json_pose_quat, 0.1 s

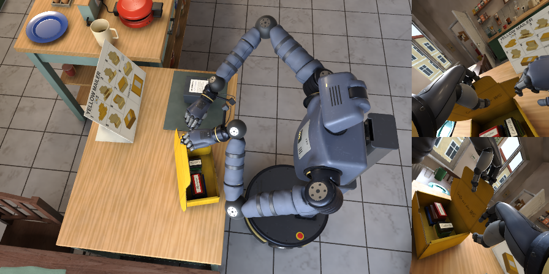R 562 -67 1046, 27 47 -84, 40 74 54, 18, tips 15 25 124, 15 72 126, 6 43 74, -10 40 66, -21 39 60. L 559 33 1126, 44 3 -90, -87 -23 -43, 28, tips 16 -16 126, 16 -76 128, 7 -44 71, -10 -40 63, -21 -39 57. Base. Camera 398 551 2304, 8 -42 -90, -99 -12 -3
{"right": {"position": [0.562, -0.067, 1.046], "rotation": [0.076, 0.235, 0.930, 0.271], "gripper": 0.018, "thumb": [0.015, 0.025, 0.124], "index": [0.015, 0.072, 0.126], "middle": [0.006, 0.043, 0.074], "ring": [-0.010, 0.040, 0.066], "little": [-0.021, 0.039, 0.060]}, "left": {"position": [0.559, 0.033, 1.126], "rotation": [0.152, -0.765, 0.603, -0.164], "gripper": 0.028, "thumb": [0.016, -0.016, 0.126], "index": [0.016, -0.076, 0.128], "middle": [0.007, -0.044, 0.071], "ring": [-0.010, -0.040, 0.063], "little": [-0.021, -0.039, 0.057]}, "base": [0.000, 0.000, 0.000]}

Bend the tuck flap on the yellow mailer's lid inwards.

{"right": {"position": [0.552, -0.070, 1.030], "rotation": [0.055, 0.175, 0.955, 0.234], "gripper": 0.017, "index": [0.014, 0.070, 0.126], "ring": [-0.010, 0.040, 0.067]}, "left": {"position": [0.577, 0.051, 1.136], "rotation": [0.124, -0.768, 0.605, -0.167], "gripper": 0.020, "thumb": [0.016, -0.021, 0.126], "index": [0.016, -0.071, 0.128], "middle": [0.007, -0.044, 0.069], "ring": [-0.010, -0.040, 0.061], "little": [-0.020, -0.040, 0.055]}}
